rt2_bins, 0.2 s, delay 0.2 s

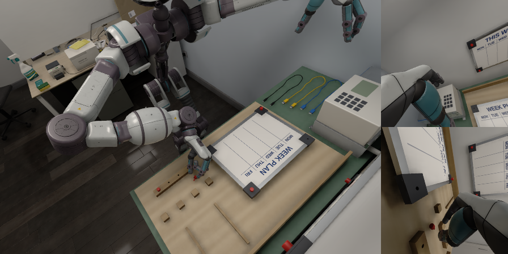R 601 -270 65, 20 -65 -73, 95 30 0, 9, tips 21 37 153, 24 79 155, 9 55 93. L 720 244 521, 0 0 -100, -97 -26 0, 119, tips 22 14 152, 30 -130 154, 6 -130 154. Base. Camera 1022 -424 891, -59 27 -76, 59 79 -18

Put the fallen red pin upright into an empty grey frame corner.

0 128 129 129 126 127 128 236 128 128 128 128 128 128 128 128 128 128 128 128 128 128 128 0 128 128 128 128 128 128 128 128 128 128 128 128
